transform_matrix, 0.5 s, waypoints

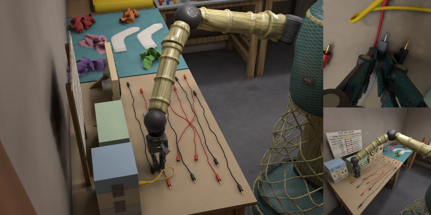R 874 -190 21, -4 0 -100, 91 -41 -3, 13. Base. Camera 1555 804 1193, -47 -66 -59, -80 60 -3
matrix: 0.407 0.913 -0.036 0.874 0.913 -0.408 -0.003 -0.190 -0.018 -0.032 -0.999 0.021; gripper: 0.013
base: 0.000 0.000 0.000

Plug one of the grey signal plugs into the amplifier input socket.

matrix: 0.401 0.916 -0.007 0.857 0.916 -0.401 -0.011 -0.157 -0.013 -0.002 -1.000 0.056; gripper: 0.000
